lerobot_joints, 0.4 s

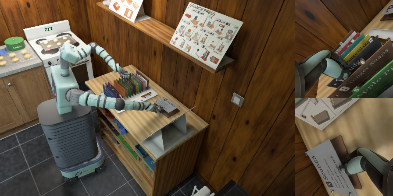R joints 82 52 -103 49 133 -14 146, 760 -340 52, 90 42 -11, 0 -26 -97, 0, tips 13 36 104, 17 45 105, 3 44 105. L joints 111 42 -108 93 78 -69 121, 615 85 127, 10 0 -100, -98 -18 -10, 9, tips 13 -28 104, 17 -50 105, 4 -50 105. Torso joints 213. Base. Camera -42 -1529 1391, 36 67 -65, 89 -45 3
{"right_j1.pos": 82.3, "right_j2.pos": 51.9, "right_j3.pos": -103.3, "right_j4.pos": 49.4, "right_j5.pos": 132.6, "right_j6.pos": -14.3, "right_j7.pos": 146.5, "right_grip.pos": 0, "right_thumb_x.pos": 13.0, "right_thumb_y.pos": 36.0, "right_thumb_z.pos": 103.9, "right_index_x.pos": 16.9, "right_index_y.pos": 44.8, "right_index_z.pos": 105.3, "right_middle_x.pos": 3.1, "right_middle_y.pos": 43.7, "right_middle_z.pos": 105.1, "left_j1.pos": 111.2, "left_j2.pos": 42.2, "left_j3.pos": -107.8, "left_j4.pos": 93.1, "left_j5.pos": 77.6, "left_j6.pos": -69.5, "left_j7.pos": 120.6, "left_grip.pos": 12, "left_thumb_x.pos": 13.1, "left_thumb_y.pos": -28.4, "left_thumb_z.pos": 104.5, "left_index_x.pos": 17.3, "left_index_y.pos": -50.5, "left_index_z.pos": 105.2, "left_middle_x.pos": 3.8, "left_middle_y.pos": -50.3, "left_middle_z.pos": 105.0, "t1.pos": 213.0, "forward.pos": 0.0, "left.pos": 0.0, "turn_left.pos": 0.0}

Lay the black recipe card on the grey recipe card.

{"right_j1.pos": 79.5, "right_j2.pos": 50.8, "right_j3.pos": -98.5, "right_j4.pos": 46.4, "right_j5.pos": 134.5, "right_j6.pos": -17.4, "right_j7.pos": 143.8, "right_grip.pos": 0, "right_thumb_x.pos": 12.9, "right_thumb_y.pos": 34.9, "right_thumb_z.pos": 103.8, "right_index_x.pos": 16.8, "right_index_y.pos": 45.6, "right_index_z.pos": 105.2, "right_middle_x.pos": 3.3, "right_middle_y.pos": 44.7, "right_middle_z.pos": 105.2, "left_j1.pos": 111.2, "left_j2.pos": 42.2, "left_j3.pos": -107.8, "left_j4.pos": 93.1, "left_j5.pos": 77.6, "left_j6.pos": -69.5, "left_j7.pos": 120.7, "left_grip.pos": 1, "left_thumb_x.pos": 13.1, "left_thumb_y.pos": -34.4, "left_thumb_z.pos": 104.5, "left_index_x.pos": 17.3, "left_index_y.pos": -45.5, "left_index_z.pos": 105.2, "left_middle_x.pos": 3.8, "left_middle_y.pos": -44.9, "left_middle_z.pos": 105.0, "t1.pos": 213.0, "forward.pos": -0.1, "left.pos": 0.0, "turn_left.pos": 0.0}
